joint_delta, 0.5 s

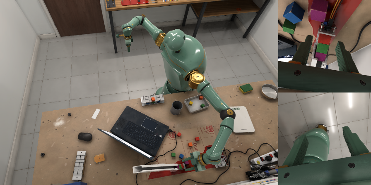R joints 137 88 -96 128 -126 136 8, 398 -392 912, 0 0 -100, -29 -96 0, 68. L joints 105 98 -92 70 142 -71 -35, 486 679 828, 59 -18 -79, 29 96 0, 46. Torso joints 141. Base. Camera 846 708 2036, -24 -47 -85, -89 45 0

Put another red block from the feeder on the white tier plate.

L488478479483513530470500 B500500500
